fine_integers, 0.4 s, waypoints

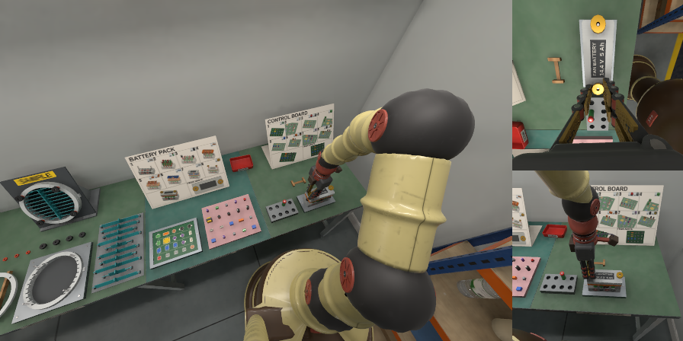R 448 -102 123, 0 0 -100, -95 -32 0, 23. Base. Camera 48 187 938, 55 -3 -83, -5 -100 0
44829,-10195,12331,25518,-18322,-18,2294,0,0,0

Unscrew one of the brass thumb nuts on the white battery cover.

44890,-10155,12504,30135,-8880,-55,1327,14,8,0
